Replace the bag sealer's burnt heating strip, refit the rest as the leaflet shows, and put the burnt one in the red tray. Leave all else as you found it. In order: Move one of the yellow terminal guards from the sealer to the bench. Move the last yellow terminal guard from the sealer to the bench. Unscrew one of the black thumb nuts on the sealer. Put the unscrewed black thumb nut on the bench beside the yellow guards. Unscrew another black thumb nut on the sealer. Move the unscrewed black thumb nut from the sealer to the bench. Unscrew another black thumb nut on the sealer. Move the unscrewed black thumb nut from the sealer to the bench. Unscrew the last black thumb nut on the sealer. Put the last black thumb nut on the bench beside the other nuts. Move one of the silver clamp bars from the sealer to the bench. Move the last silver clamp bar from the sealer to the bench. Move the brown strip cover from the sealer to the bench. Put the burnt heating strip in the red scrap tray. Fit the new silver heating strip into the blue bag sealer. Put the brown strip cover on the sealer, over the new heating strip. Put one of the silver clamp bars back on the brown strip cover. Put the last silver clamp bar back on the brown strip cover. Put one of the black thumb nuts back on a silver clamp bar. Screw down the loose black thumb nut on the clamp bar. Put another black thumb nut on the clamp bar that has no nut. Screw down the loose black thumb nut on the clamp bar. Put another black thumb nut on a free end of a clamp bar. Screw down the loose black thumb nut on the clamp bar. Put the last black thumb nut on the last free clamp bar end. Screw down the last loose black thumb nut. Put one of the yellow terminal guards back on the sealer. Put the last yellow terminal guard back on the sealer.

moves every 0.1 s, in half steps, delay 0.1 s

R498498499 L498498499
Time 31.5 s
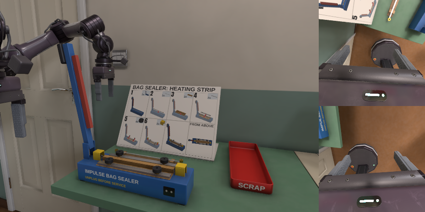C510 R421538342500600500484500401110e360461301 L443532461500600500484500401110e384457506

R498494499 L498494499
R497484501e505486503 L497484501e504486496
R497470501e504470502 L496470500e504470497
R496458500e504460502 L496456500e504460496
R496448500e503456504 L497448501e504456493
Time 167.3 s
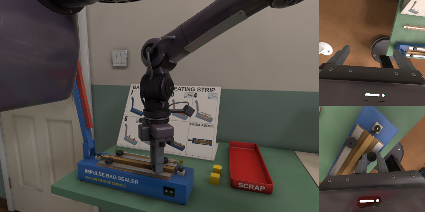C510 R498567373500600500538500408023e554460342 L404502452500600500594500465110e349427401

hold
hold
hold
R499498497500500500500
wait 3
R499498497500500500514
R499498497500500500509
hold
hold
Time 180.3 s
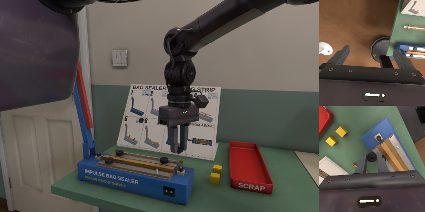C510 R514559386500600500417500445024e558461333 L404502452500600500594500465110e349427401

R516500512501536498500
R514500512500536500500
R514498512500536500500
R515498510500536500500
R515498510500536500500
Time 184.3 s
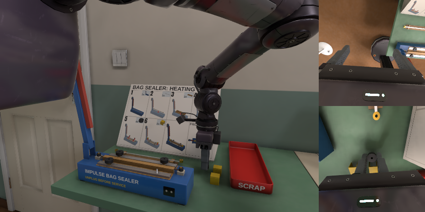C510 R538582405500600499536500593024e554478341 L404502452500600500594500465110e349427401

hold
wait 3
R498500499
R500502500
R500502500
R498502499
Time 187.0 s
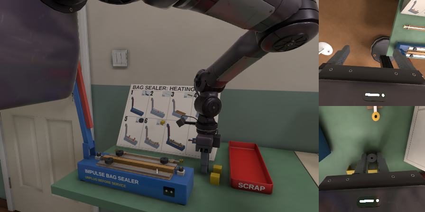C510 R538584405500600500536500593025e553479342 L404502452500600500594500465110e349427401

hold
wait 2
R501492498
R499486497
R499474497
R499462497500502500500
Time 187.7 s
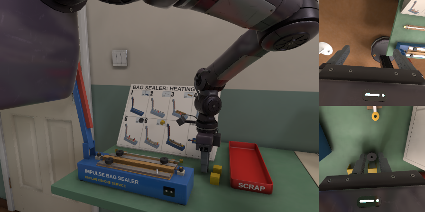C510 R538583405500600500536500593033e554479341 L404502452500600500594500465110e349427401

R494454495500512500500
R488452492500520500500
R483452489500528500500
R480452490500532500500
R479456488500534500500
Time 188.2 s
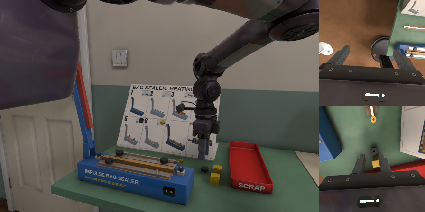C510 R536571404500600501549499587033e556475338 L404502452500600500594500465110e349427401

R476462486500536500500e502480501
R472472484499536502500e500476504
R469484482499534502500e498480508
R467490481500534500500e497482510
R467490481500536500500e497482510 Le507500504
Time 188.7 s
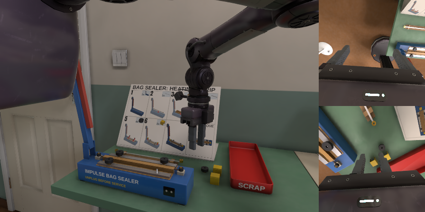C510 R529562400500600501575500566033e557469336 L404502452500600500594500465110e349426401

R469488482500536500500e496484509 Le508500502
R469488482500534500500e497492505
R467490481499534502500e497498505
R465494480499536502500e496494509
R462498481500536500500e492490516
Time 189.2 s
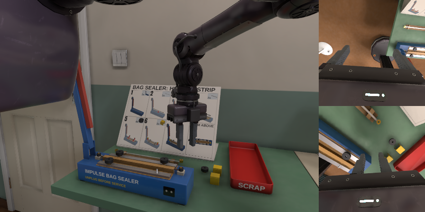C510 R520559396500600500593500537033e557466337 L404502452500600500594500465110e349427401

R463502480500534500500e493496514
R461502479500534500500
R461502479500534500500
R463504480500534500500
R467506481500530500500
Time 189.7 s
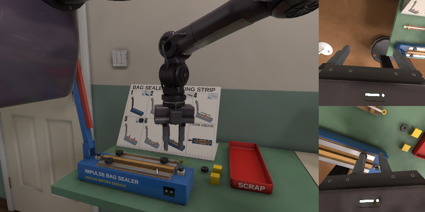C510 R509560391500600500600500504033e555466339 L404502452500600500594500465110e349426401

R476512486500518500500
R487516491
R494514495
R497510496
hold
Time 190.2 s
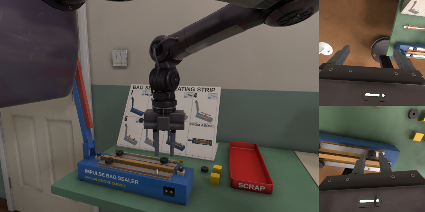C510 R504563388501600500599499489033e554468341 L404502452500600500594500465110e349426401

hold
hold
R499502497
R499506497
R500510496
R500512496
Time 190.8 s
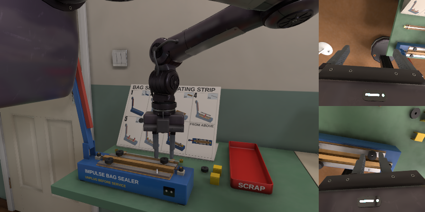C510 R503564387500600500599500489033e554469342 L404502452500600500594500465110e349426401

R500510496
R499508497
R501504498
hold
hold
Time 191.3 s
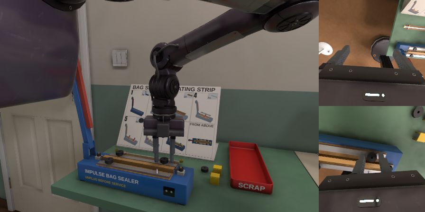C510 R503567387500600500599500489033e554471342 L404502452500600500594500465110e349426401

hold
R499498497500500500495
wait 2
R500498500500500500495
hold
R500498500500500500495
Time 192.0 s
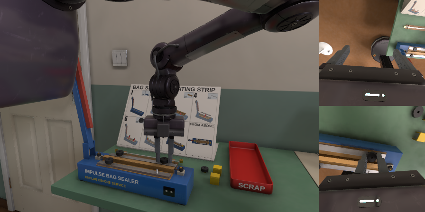C510 R503567387500600500599500489024e554471342 L404502452500600500594500465110e349426401

hold
R500498500502500501495
R501498498502500501504
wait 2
R500498500500474500500
R500498500500444500500e495488511
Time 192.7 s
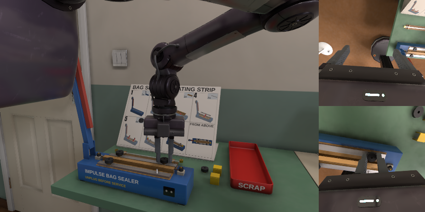C510 R503567387500600500599500490023e554471341 L404502452500600500594500465110e349426401

R499498497500422500500e496484509
R500498496500406500500e496486507
R500498496500398500500e496484509
R500498496500398500500
R499498497500398500500
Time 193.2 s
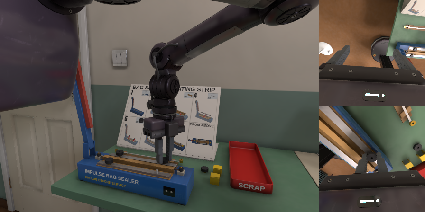C510 R503567387500600500579500562022e553467343 L404502452500600500594500465110e349427401

R501498498500398500500
R501498498500398500500e492482512
R501498498500398500500e492478512
R501498498500396500500e493482510
R501500498500396500500e493484510
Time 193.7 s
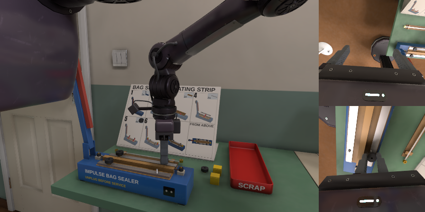C510 R503567387500600500492500600022e552463345 L404502452500600500594500465110e349427401

R501500498500398500500e493484510
R501500498500398500500
R501500498500398500500e499502502
R501500498500398500500e499504502
R500500500500398500500e498498504
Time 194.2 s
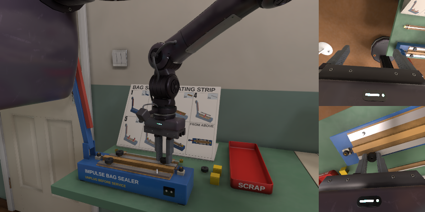C510 R503567387500600500417500556022e551459346 L404502452500600500594500465110e349426401

R500500500500398500500e498506504
R500500500500398500500
R500500500500396500500
R498500499500396500500e499506502
R498500499500398500500
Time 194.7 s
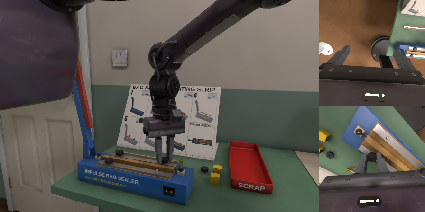C510 R503567387500600500412500452022e551458346 L404502452500600500594500465110e349426401

R498500499502398501500
R498500499502398501500e503504499
R498500499500398500500
R498500499500400500500
R499500497500414500500
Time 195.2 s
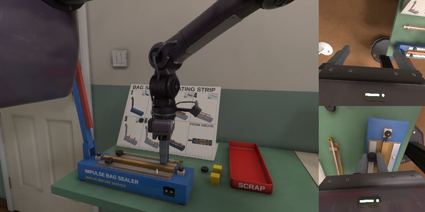C510 R503567387500600500491500400022e551459346 L404502452500600500594500465110e349426401

R499500497500434500500
R499500497500464500500
hold
R499500497500498500500
hold
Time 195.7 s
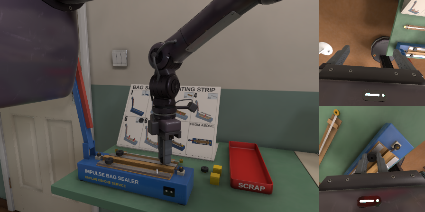C510 R503567387500600500540500408022e551457347 L404502452500600500594500465110e349426401

hold
R499500497500500500515
R499500497500500500510
hold
hold
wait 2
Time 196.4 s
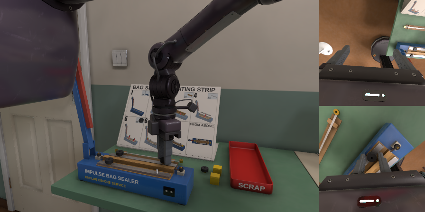C510 R503567387500600500541500409032e551457347 L404502452500600500594500465110e349426401

R500500500500506500500
R498500499500528500500
R499498497500552500500
R502498496500576500500
R501500498502594501500e505514494
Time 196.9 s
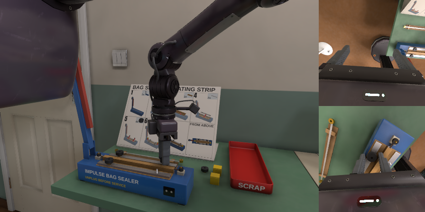C510 R503567387500600499513499401032e551458347 L404502452500600500594500465110e349426401

R501500498502602501500
R499498497500604500500
R501498498500602500500
R500498500500602500500
R500500500500602500500e500512500
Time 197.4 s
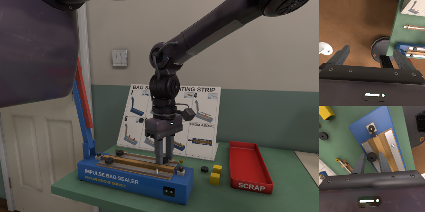C510 R503567387500600500425500434032e553463344 L404502452500600500594500465110e349426401

R499500497500602500500
R499498497500602500500
R499500497500602500500
R499500497501602498500
R499498497500602500500e500510500
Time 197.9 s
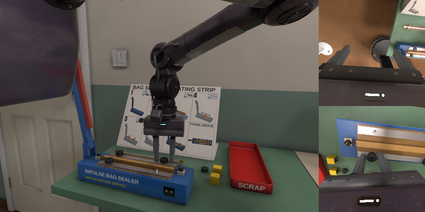C510 R503567387500600500404500527032e554467343 L404502452500600500594500465110e349426401

R499498497500602500500e500510500
R501498498500602500500e501512498
R501500498500602500500e501512498
R499500497500602500500e501514498
R499498497500604500500e501514498
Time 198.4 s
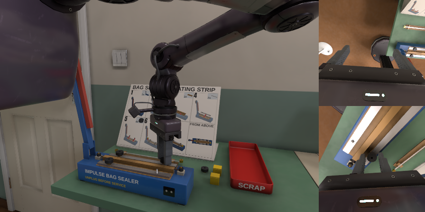C510 R503567387500600500460500592032e554471342 L404502452500600500594500465110e349426401

R499498497500602500500e501512498
R501498498500602500500e496500504
R501500498500602500500e496492507
R498500499500602500500e497500505
R499500497500602500500e501512498
